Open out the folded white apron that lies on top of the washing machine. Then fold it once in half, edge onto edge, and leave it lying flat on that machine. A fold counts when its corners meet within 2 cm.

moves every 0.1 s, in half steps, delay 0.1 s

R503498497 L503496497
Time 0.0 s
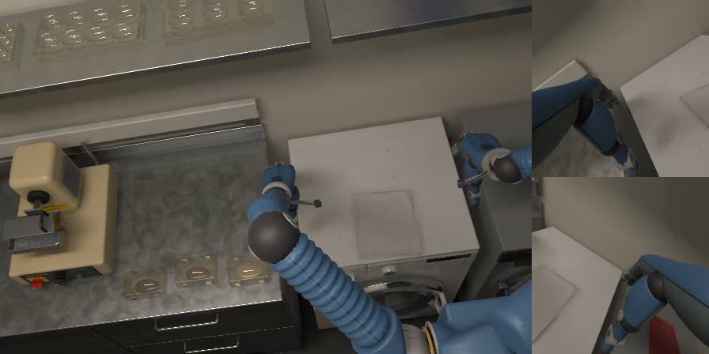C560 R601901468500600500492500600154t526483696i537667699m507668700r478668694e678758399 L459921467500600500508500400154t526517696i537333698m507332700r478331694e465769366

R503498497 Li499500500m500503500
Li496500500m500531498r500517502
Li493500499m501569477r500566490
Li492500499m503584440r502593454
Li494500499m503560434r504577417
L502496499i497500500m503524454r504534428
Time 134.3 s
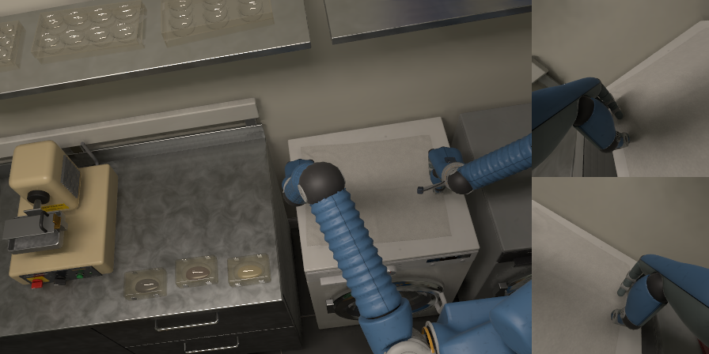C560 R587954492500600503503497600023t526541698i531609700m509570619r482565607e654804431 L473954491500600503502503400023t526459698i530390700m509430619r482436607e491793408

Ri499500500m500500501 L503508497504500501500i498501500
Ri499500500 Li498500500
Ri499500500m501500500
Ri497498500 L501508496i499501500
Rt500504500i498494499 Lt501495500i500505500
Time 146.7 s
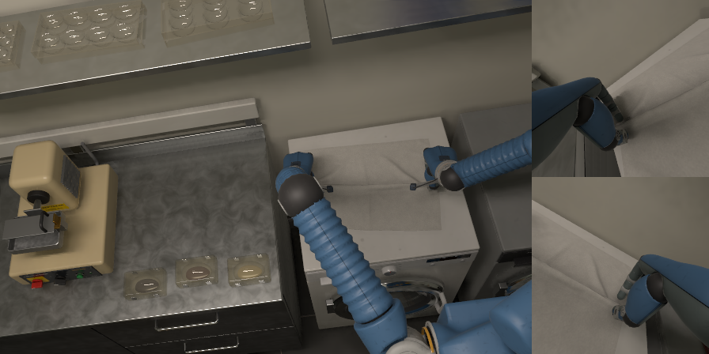C560 R583955493500600500506500600006t527552696i529598698m511570609r482566596e651806430 L472955498500600500497500400009t527450697i529400698m511431608r482434595e478798404

Rm500500495r500501496 Lm500500495r500499496
Rt500503500m500501496r500501496 Lt500497500i500501500m500499496r500499497
Ri500498500m500501497r500502497 Li500501500m500498497r500498498
Rm500502497 Li500502500m500498498r500498498
Rt500503500i500497500r500502499 Lt500497500m500498499
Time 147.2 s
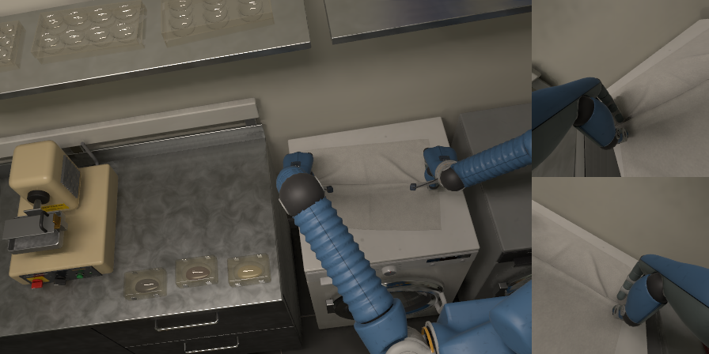C560 R583955493500600500506500600005t527553697i529597699m511571603r482568590e651806430 L472955498500600501497501400007t527447697i529401699m511429602r482432591e479798404

hold
Rt500503499 Lt500497500i501503500
Rt500504499i501496499
R504504495 Lt500497499i501504499
R502498494 L505502491t499497499i500504499
R502490492i500498500 L505494491
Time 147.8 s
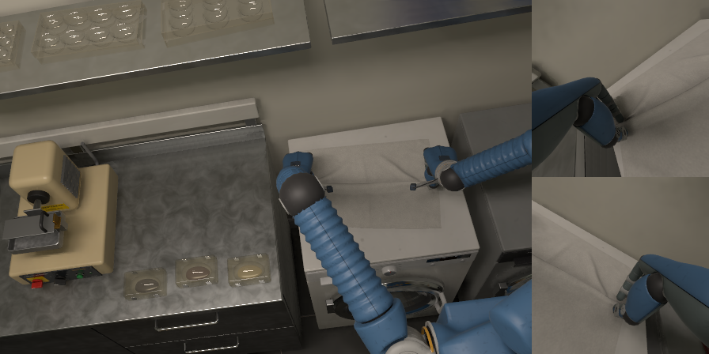C560 R583955493500600501506499600000t527557696i530594698m511572601r482569590e651806430 L471955499500600501497501400003t528444697i530403699m511428601r482431590e479798404

R502478494 L505484491
R503466497i500499500 L504472493
R504456499t500501500i500498500 L505462495500500500500
R505454497 L508460494
R502450499t499499502i499501502m499498519r500495517 L508460494i500501500
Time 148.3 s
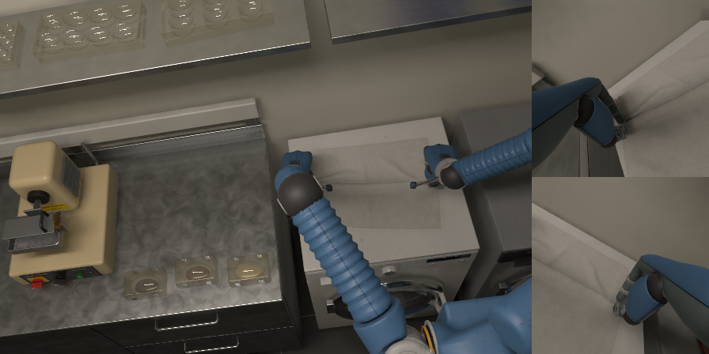C560 R583950493500600500506500600000t527558696i530592698m511572601r482569590e652801429 L471951498500600500498500400000t527442696i530406698m511428601r482431590e477794401

R500444500500500500500t499499502i500501502 L507460496
R501440502t499501501i500499501 L507458498502500501500t500502502i500498502m499502519r500504517
R503440505502500501500t500504500i501495500 L508458500
R503458503t500505500i501494500 L507470496502500499500t500500502i500500502
Ri501495500 Lt500497500i500504500
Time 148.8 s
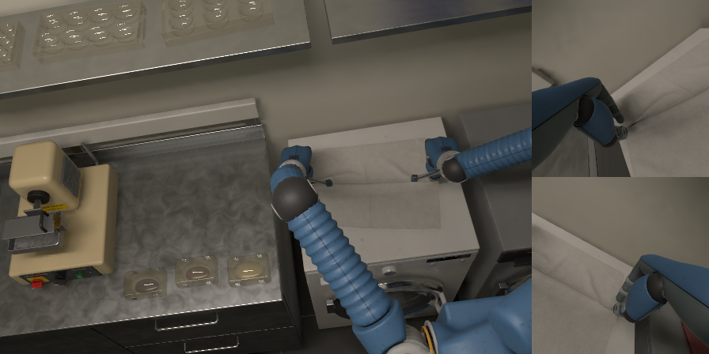C560 R583939493500600501506499600000t527559698i530591700m510570620r482564607e654794426 L471943498500600501498501400000t526444697i530404700m511431616r482436603e475790397

Rt499504500i500495500 Lt500495500i500505500
Rt500504500i500497500 Lt500495500i500506500
Rt500503499i500495498m500500499r500500499 Li501505500
Rt501506499i501493498m500500496r500501496 L507498496t500496500i501506500
Rt500503499i500499499m500500495 L504494495t500501500i500502500
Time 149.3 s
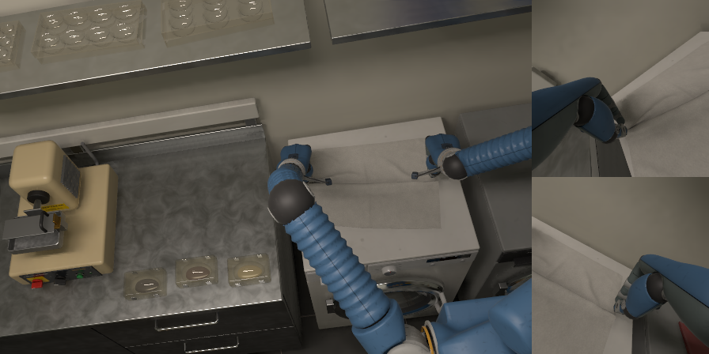C560 R583937494500600501506499600000t526562698i530584700m510570620r482564607e655793425 L471941499500600501498501400000t527438698i530411701m510430620r482435607e473790395

Ri500501500m500500498r500500499 Lt500497499i500505499m500500498r500500498
Ri500502500m500500502r500500501 Lt500493498i501508497m500501495r500500495
Rt500504499m500500503r500500502 Lt500492498i501508497
Ri500503500r500500502 Lt500497499i500502499m501500495r500500495
Rm500500501 Lm501500495r500500495
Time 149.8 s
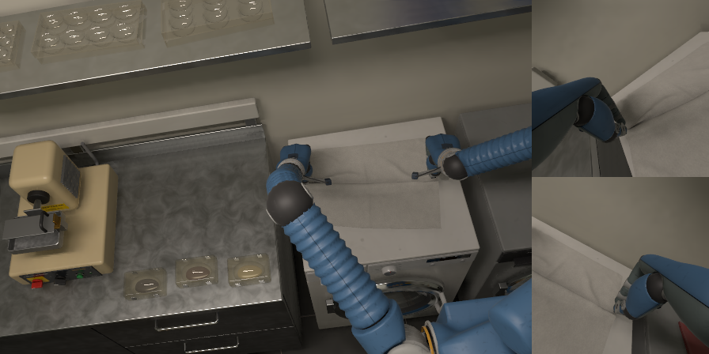C560 R583937494500600501506499600000t526561699i531582700m510570618r482565604e655793425 L471941498500600501498502400000t527436698i530415700m510431615r482435602e472790395

Rt500503499m500500501 Lt500498499m500500495r500499496
Lm500499496r500498497
Ri500504501 Lm500499498r500499499
Ri500503501 Lm500499500
Lm500500501
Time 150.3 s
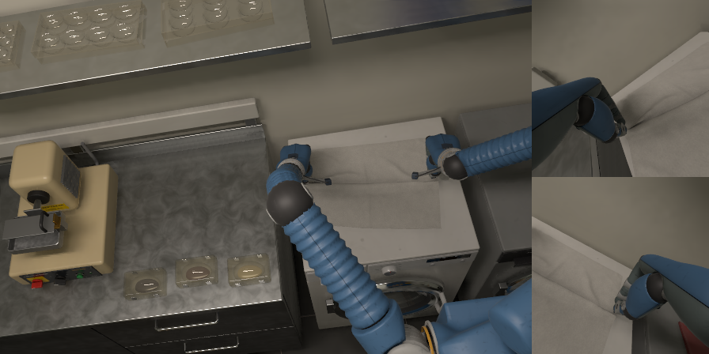C560 R583937494500600501506499600000t526561699i531582700m510570619r482565606e655793425 L471941498500600501498502400000t526436697i530414700m511429609r482434597e472790395

Rt500504499i500502500 Lt500498499
Rt500505498i500499499m500500498r500500498 Lr500500501
Ri500500499m500500497r500500497
Rt500503499i500503500m500500498r500500499 Li500502500
Lt500498500
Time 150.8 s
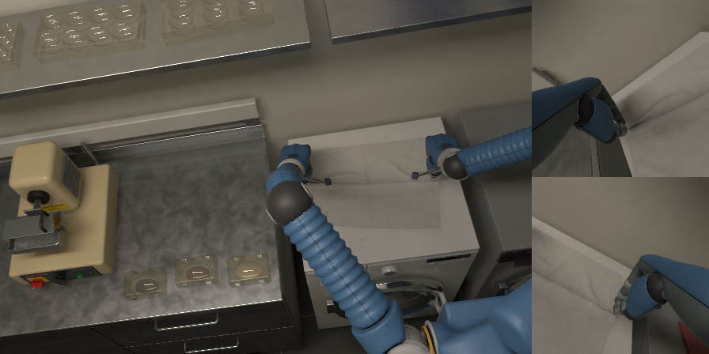C560 R583937494500600501506499600000t526561698i532582700m510570617r482565603e655793425 L471941498500600501498501400000t526437697i530414700m511429610r482434598e472790395

hold
hold
Li501502499
hold
Rt500503499
hold
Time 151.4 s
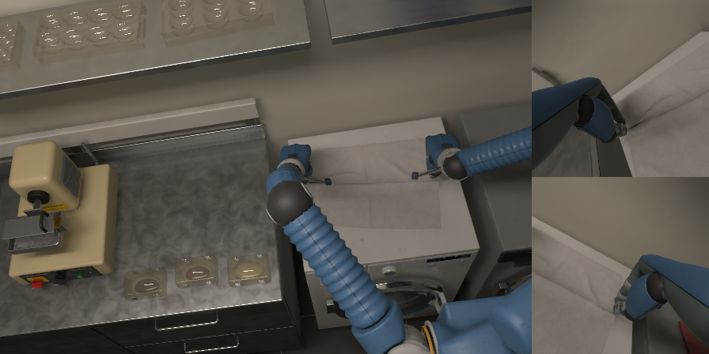C560 R583937494500600501506499600000t526560698i532582700m510570616r482565603e655793425 L471941498500600501498501400000t526437698i531414700m511429610r482434598e472790395

hold
hold
Ri500504500r500500499
hold
hold
Rm500500499
Ri500505500
Lt500497499
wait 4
Rt499503498
hold
Rr500500499
R502496501t500504499i500504500m500500499r500500498
R499498516500506500500t500498500i500510502r500500499
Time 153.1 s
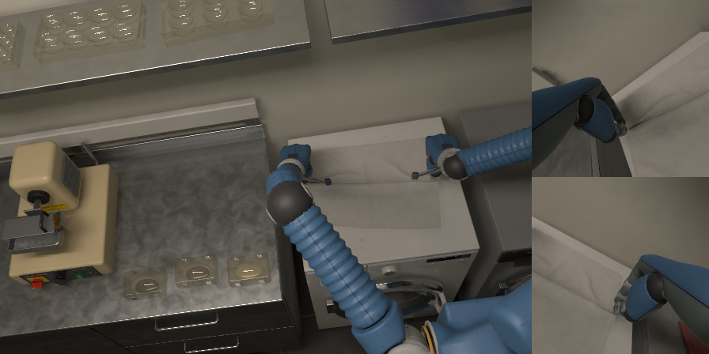C560 R583937494500600501506499600000t526560697i533582700m510570616r482565603e655793425 L471941498500600501498501400000t526436697i531414700m511429610r482434598e472790395

R495502540500514500500t500485501i498521503m500500502r500500502
R490506572500524500500t500478500i497531502m500500505r500500505
R485510596500532500500t500480500i496527501
R484516608500536500500i497514498 Lt500498499
R484524606501536502500t500497500i498508498 L507500496
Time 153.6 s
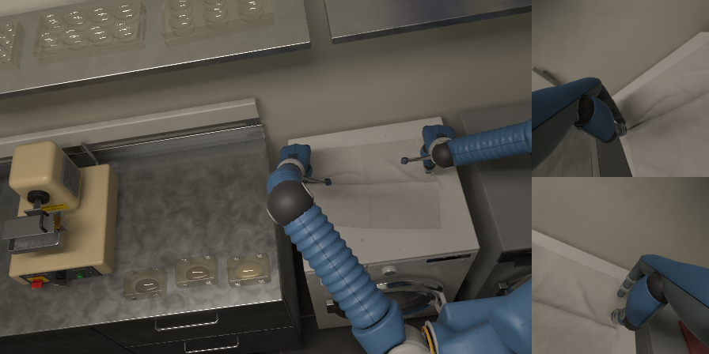C560 R580939509500600499523501597028t526537698i529612702m510570620r482565607e648804429 L471941499500600502498502400000t526436697i531414700m511429610r482434598e473790395

R489536595504534501500i499502498
R495544584506530502500
R498548564506524500500t500501500
R499546548508520500500i499500500
R501540527
